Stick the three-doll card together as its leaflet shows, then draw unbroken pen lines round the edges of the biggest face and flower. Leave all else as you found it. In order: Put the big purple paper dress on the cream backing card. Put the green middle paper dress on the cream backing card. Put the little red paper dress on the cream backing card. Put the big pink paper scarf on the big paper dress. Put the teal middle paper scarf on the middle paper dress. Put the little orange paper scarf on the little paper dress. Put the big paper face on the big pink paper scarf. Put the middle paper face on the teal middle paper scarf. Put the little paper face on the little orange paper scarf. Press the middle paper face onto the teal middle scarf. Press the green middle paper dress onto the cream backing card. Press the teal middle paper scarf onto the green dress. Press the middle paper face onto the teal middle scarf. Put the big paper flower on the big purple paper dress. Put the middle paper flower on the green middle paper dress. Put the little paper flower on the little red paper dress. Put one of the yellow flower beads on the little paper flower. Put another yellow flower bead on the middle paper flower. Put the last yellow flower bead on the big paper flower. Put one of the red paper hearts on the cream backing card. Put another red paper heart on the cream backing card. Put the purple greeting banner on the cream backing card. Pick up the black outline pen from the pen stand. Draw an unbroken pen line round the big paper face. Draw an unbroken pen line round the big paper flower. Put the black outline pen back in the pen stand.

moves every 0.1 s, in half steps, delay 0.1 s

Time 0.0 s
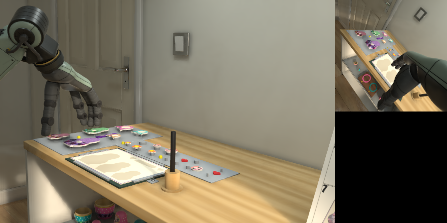C510 R439548475500600500550500587115t519487648i527625649m505626650r484626645e360533476

hold
Rm500498500
Ri497500500m500477498r500488501
Ri495500500m501448482r500451492
Ri493500499m502437455r502430465
Rm502455450r503442438
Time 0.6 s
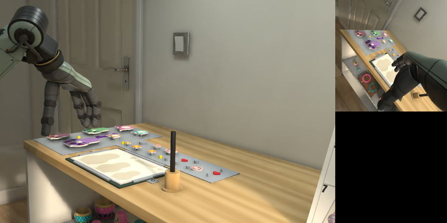C510 R439548475500600500550500587097t519487648i523624649m506584639r483590642e360533476

Rm502481466r503474446
Rm501496487
Rm500499493r500500492
Ri500501500m500500494
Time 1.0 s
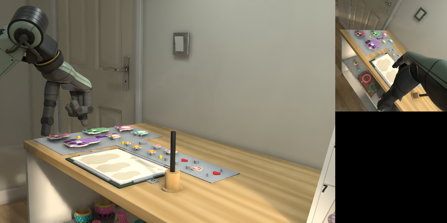C510 R439548475500600500550500587080t520487647i520621650m508553595r486548581e360533476

R499500502500502500500t500503501i500497500
R499502506500504500500t500507501i500493500
R499502511500508500500t500510501i500491500
R498504517500512500500t500511500i500491500
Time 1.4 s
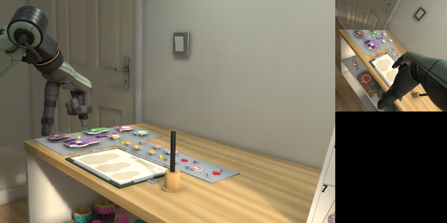C510 R439548476500600500552500586072t520492649i520615650m508553590r486548580e359534477

R498506523500516500500t500510500i500490500
R498510532500522500500t500510500i500490498
R498510537500526500500t500510500i500495500
R497510539500528500500t500506499i500496497
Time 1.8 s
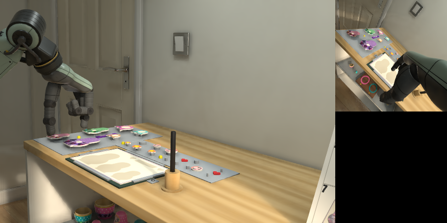C510 R438550481500600500564501577052t520506649i520602649m508553589r486548580e353537482

R499510539501528498500t500503500
R497512539501528498500t500503497
R495512538500528500500t500504500i500497500r500500499
R497512539498528499500t499500500i500501500
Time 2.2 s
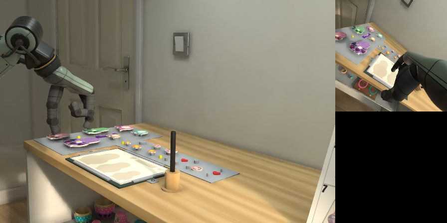C510 R438552490499600500579501561044t520512647i520599647m508553589r486548580e345539487

R497512539499528497500t499500499
R496512540501530498500
R496512540501530498500t498500498
R496510540500528500500t497500499
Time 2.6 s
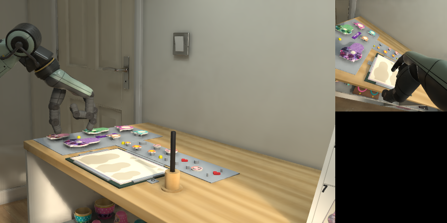C510 R437555499500600499591501542044t519513646i520600647m508553589r487548579e337541491

R498512541500528500500
R498512541501528498500
R498510541501528498500
R496510540500528500500
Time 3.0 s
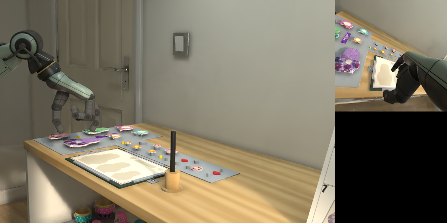C510 R436557508500600500598500521044t516513646i520600647m508553589r487548579e332541493

R496510540500528500500
R499510539500528500500
R499510539500528500500
R497510539501528498500
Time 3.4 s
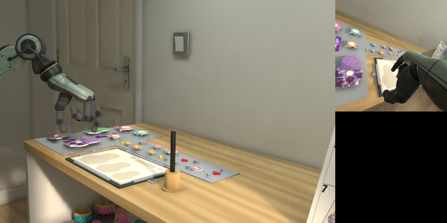C510 R436560517499600500600501498044t516513646i520600647m508553589r487548579e332541494

R497510539500528500500
R497512539500528500500
R497512539500528500500
R496510540500528500500
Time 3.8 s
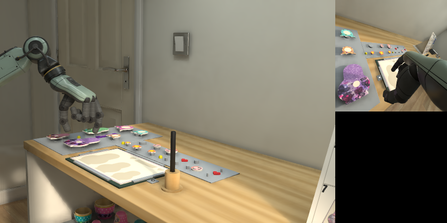C510 R435562526500600500597500476044t516513646i520600647m508553589r487548579e334541497

R498510541500528500500
R496512540500528500500
R496512540500528500500
R499512539499528502500
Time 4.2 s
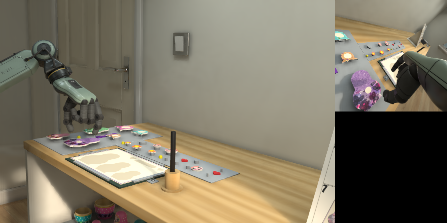C510 R434565535500600500589499455044t516513646i520600647m508553589r487548579e338540502

R499512539501528503500
R499512539502528501500
R498510537500528500500
R498508537500526500500
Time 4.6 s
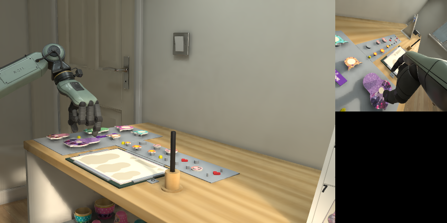C510 R434567544500600500577500437044t516513646i520600647m508553589r487548579e345538510

R497508534500522500500
R499506526500518500500
R498504517499512502500
R499502511501508503500
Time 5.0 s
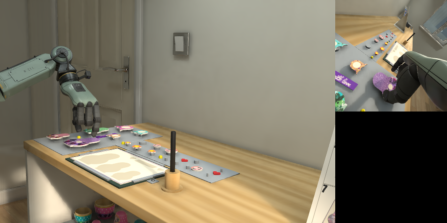C510 R433569550500600500566500425044t516513646i520600647m508553589r487548579e349536515

R499502506
hold
hold
hold
R500502500
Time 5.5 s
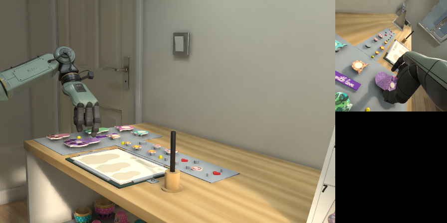C510 R433569551499600500564501423044t516513646i520600647m508553589r487548579e349535516

R500506500
R501512498500502500500
R501516498
R500518500499502497500
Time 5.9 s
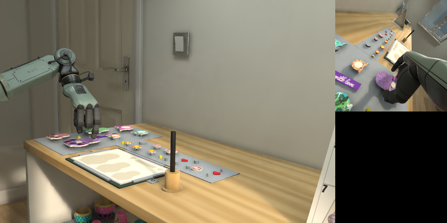C510 R433572551499600500564501423044t516513646i520600647m508553589r487548579e349535516

R500520500499504497500
R501520498
R501516498
R501512498500502500500
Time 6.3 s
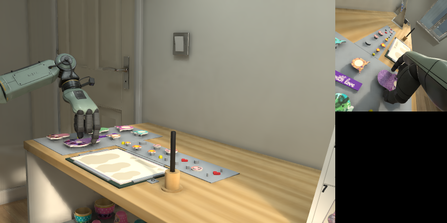C510 R434576551500600500562500422044t516513646i520600647m508553589r487548579e349536515

hold
R500502500
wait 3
Rt504502497i500496494
Rt503504493i500495492
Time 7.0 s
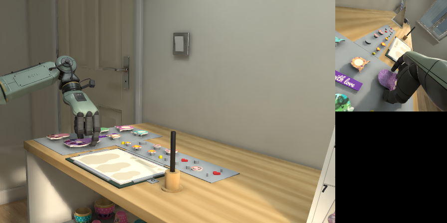C510 R434577551500600500561500421044t516513645i520600646m508553589r487548579e349535515

Rt503504492i501496492
Rt501505491i501496492
Rt502505491i501496492
Rt502505492i501496494
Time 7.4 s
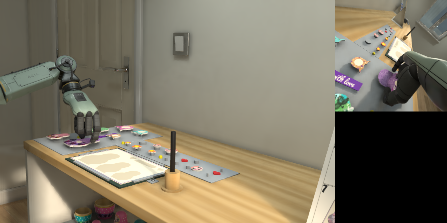C510 R434577551500600500561500421034t520519635i521592635m508553589r487548579e349535515

Rt501504495i501496497
Rt501504498i501495499
Ri500495500
Rt500502500i500495500
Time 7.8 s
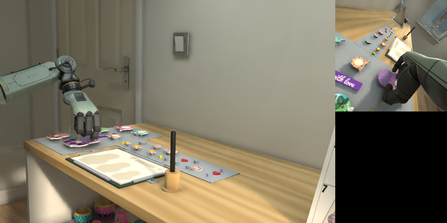C510 R434577551500600500561500421025t522525629i522586630m508553589r487548579e349535515

Rt500502500i501495500
Rt500504500i501495500
Rt500504500i500495500
Rt500504500i500495500
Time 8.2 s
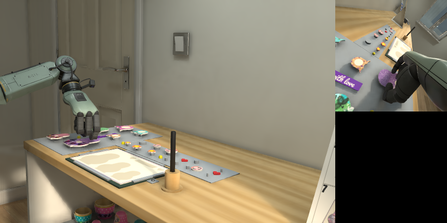C510 R434577551500600500561500421019t522528629i523580630m508553589r487548579e349535515

Rt500504500i500495500
Rt500504500i501495500
Rt500504500i501495500
Rt500504500i501495500
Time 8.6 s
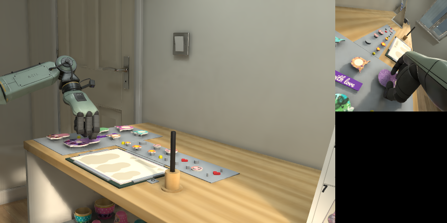C510 R434577551500600500561500421011t522533629i524574631m508553589r487548579e349535515

Rt500504500i500495500
Rt500504500i500495500
Rt500504500i500495500
Rt500504500i501495500
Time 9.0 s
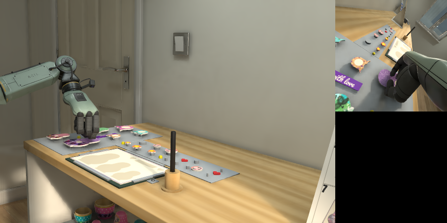C510 R434577551500600500561500421003t522538629i524568631m508553589r487548579e349535515

Rt500504500i501495500
Rt500505500
Rt500505500
Rt500505500
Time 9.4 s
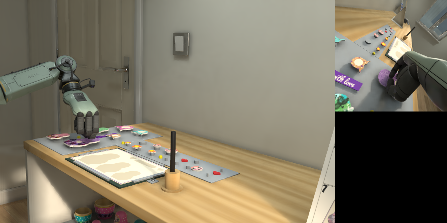C510 R434577551500600500561500421000t522543629i525563631m508552589r487548579e349535515

Rt500505500
Rt500505500
Rt500502498i500497498
Rt501504497i501495497m500500497r500501497
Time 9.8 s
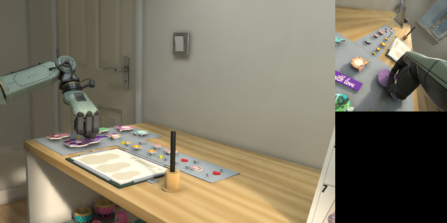C510 R434577551500600500561500421000t522548630i525563631m508553589r487548579e349535515

Rt501506496i501493496m500500496r500500496
Rt501504497i501496497m500500497r500500498
Rt500497499i499505499m500500501r500500501
Rt500490501i498513500m500500503r500500503
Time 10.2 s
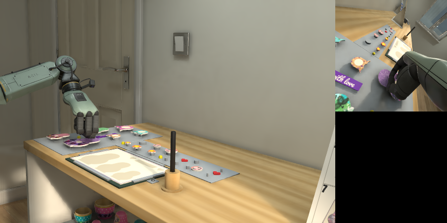C510 R434577551500600500561500421000t522547628i525563630m508553586r486548577e349535515

Rt500487501i498515501r500500503
Rm500500502
hold
Rt500499500
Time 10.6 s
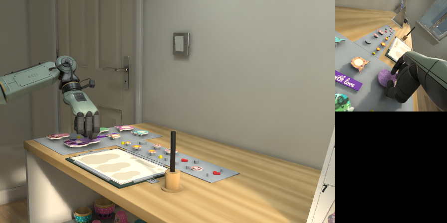C510 R434577551500600500561500421011t522535629i523578631m508553589r486548579e349535515

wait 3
Rt500497500i499504500
Rt500493500i499507500
Rt500490500i499509500
Rt500493500
hold
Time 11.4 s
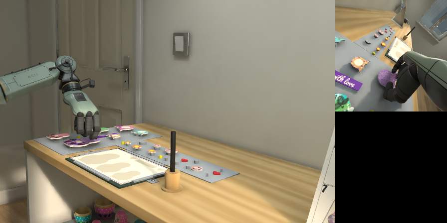C510 R434577551500600500561500421023t522526629i522586631m508553589r486548579e349535515

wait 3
Rt499497501i499503501
Rt497494506i498506506
hold
hold
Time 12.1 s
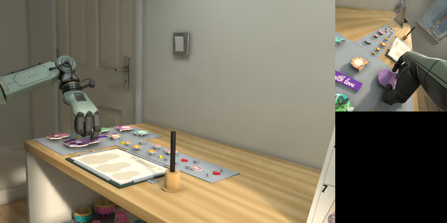C510 R434577551500600500561500421032t520521633i521592635m508553589r486548579e349535515

Rt500499502
hold
hold
Rt501500500
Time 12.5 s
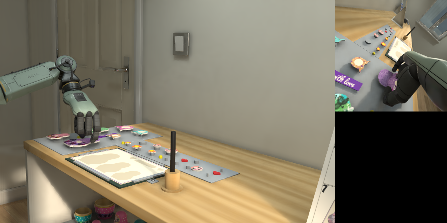C510 R434577551500600500561500421035t520519636i520594637m508553589r486548579e349535515

hold
hold
Rt499497505i499503505
Rt499495508i500503507
Rt499496507i499504507
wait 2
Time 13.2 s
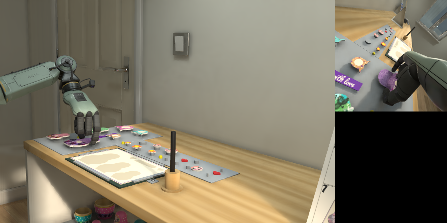C510 R434577551500600500561500421042t520514643i519598644m508553589r486548579e349535515

hold
hold
hold
Rt500502496i500498497
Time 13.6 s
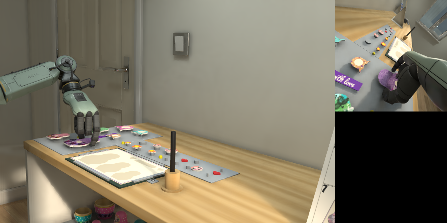C510 R434577551500600500561500421041t520515643i519598644m508553589r486548579e349535515

R500502500t501504499i501496500m500500499r500500499
R498504499t500501497i500499498m500500501r500500501
R498506499500498500500t500501500i500499500m499500500r500500501
R499506502t500504499i500496499m500500498r500500499
R499506502t500500499i500501500m500500499r500500499
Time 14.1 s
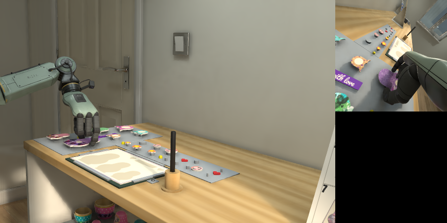C510 R433578551500600499562500422037t520518641i519595643m507553589r486548580e348536515

R499504502500498500500t500502499i500498499r500500499
R500504500t500504499i501496499m500500497r500500497
R500504500t500506499i501494499m500500496r500500496
Rt500496499i500503498m500500502r500500502
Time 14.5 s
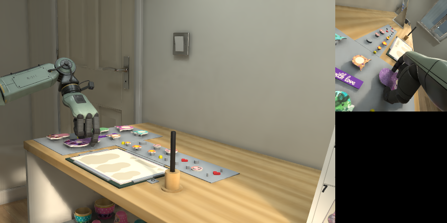C510 R433579551500600499563499422033t520520640i520593642m508553586r486548576e348536515

hold
Rt500495500i500504498
Rt500496500i500501500
hold
Rt501501497i501497497
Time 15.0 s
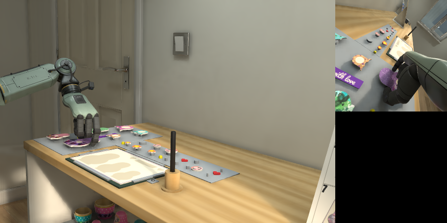C510 R433579551500600500563500422040t520515639i520597641m508553590r486548580e348536515

Rt502506491i502494492
Rt502507491i502495492
Rt501506493i501496494
Rt500502501i500499500
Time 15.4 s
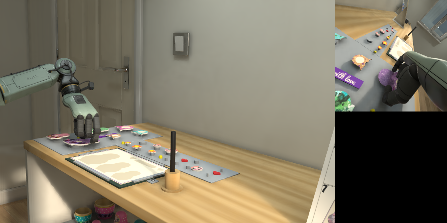C510 R433579551500600499563500422030t522522630i522591632m508553590r486548580e348536515

Rt500503501i500497500m500500498r500500498
Rt500505500i501494499m500500496r500500496
hold
Rt500506498i501494498m500500496r500500496
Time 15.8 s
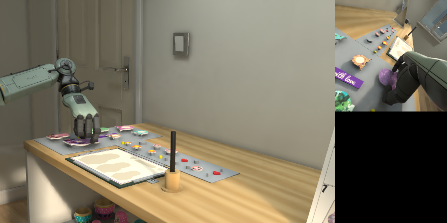C510 R433579551500600499563500422030t522522631i522590632m508553586r486549576e348536515

Rm500500496r500500497
Rm500500496r500500497
Rm500500496r500501497
R500498500
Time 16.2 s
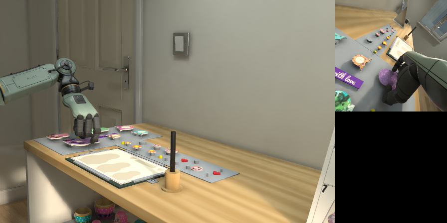C510 R433579551500600499563500422030t522522631i522590632m508553581r486549572e348536515

R500496500m500500496r500501497
R500492500
R500488500m500501497r500501497
R500486500
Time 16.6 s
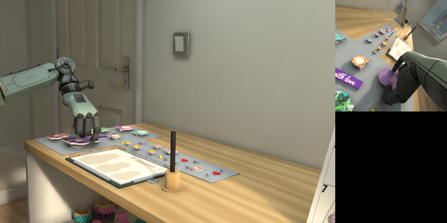C510 R433577551500600499563500422030t522522631i522590632m508553577r486550569e348536515

R500486500
R499486502r500501499
R499488502
R500492500
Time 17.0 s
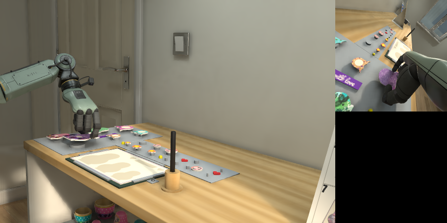C510 R433574551500600500563500422031t522522631i522590632m508554576r486551568e349536516

R500494500
hold
hold
hold
R502500496
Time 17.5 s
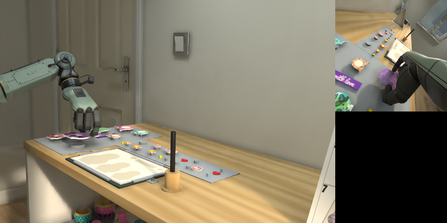C510 R433573551500600499563500422031t522522631i522590632m508554576r486551567e349535516

R505500489
R509502482
R514502476503500499500
R519500465504500497500
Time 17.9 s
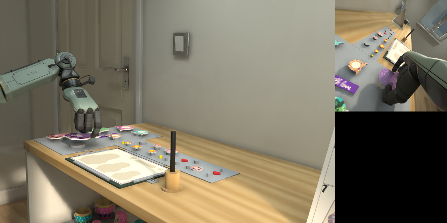C510 R435574548500600500563500422031t522522631i522590632m508554576r486551567e349536514

R524500454502502496500
R530500443502502496500
R532502438502500496500
R533502436503500495500
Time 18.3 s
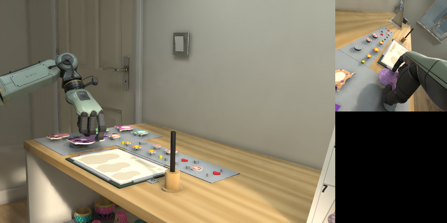C510 R441574536502600502562500422031t522522631i522590632m508554576r486551567e348537509

R533500436503502495500
R533502436501502494500
R533506441500502496500
R529508450502502496500
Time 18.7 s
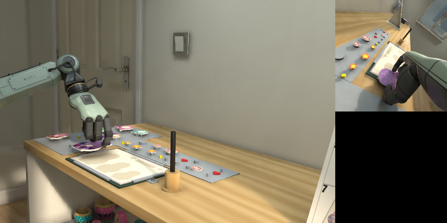C510 R449575522505600504562500421031t522522631i522590632m508554576r486551567e349538504

R525508457
R521510466
R518510477
R513510486
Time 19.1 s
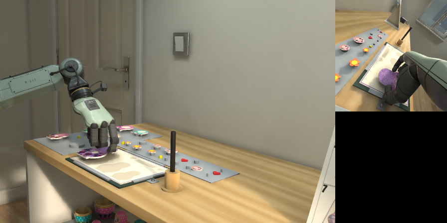C510 R454577514506600505561500421031t522522631i522590632m508554576r486551567e350537502

R507506490
R503502495
hold
hold
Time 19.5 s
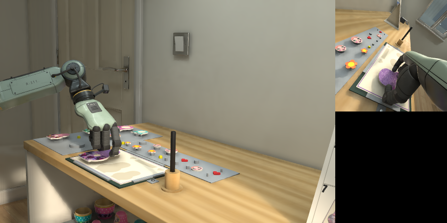C510 R455578513507600505561499421031t522522631i522590632m508554576r486551567e350537502

hold
R499500502
hold
R499504502
R499506502497500501500
R500506500
R500506500
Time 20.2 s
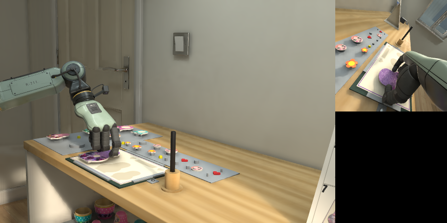C510 R455579513506600503561499421031t522522631i522590632m508554576r486551567e350537502

R500506500
R498504499
R500502500
R500502500
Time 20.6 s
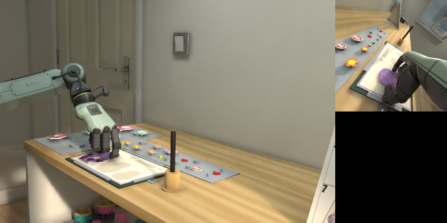C510 R455580513506600503561499421031t522522631i522590632m508554576r486551567e350537502

hold
hold
R500502500
R500504500
hold
R500506500
hold
R498508499
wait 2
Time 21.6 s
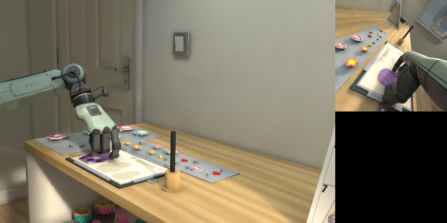C510 R455580513507600503561499421031t522522630i522591632m508554576r486551567e350537502

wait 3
R498504499
R500502500
R500500500
R499498502
hold
R500496500
hold
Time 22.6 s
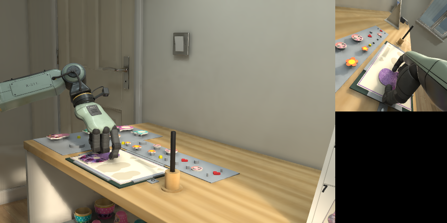C510 R455580513506600503561499421031t522522631i522590632m508554576r486551567e350537502

hold
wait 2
R500502500
hold
hold
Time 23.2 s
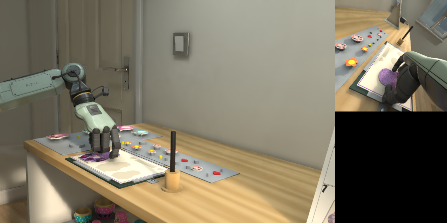C510 R455580513506600503561499421031t522522631i522590632m508554576r486551567e350537502

hold
Rt500503500i500497500
Rt500499500i500499500
Rt500499501i500501501
Rt499499502i500501502
R497500501t499498504i499502504m500500501r500499501
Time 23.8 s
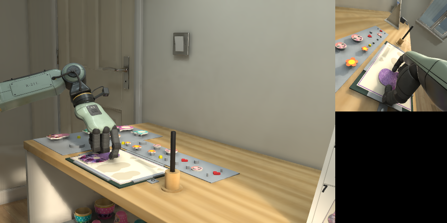C510 R455580513506600503561499421032t521521631i522591633m508554576r486551567e350537502

Rt498499502m500499504r500498504
R498500499t498498502i499501501m500499504r500499504
R498500499
R498498499t499498502i500501500
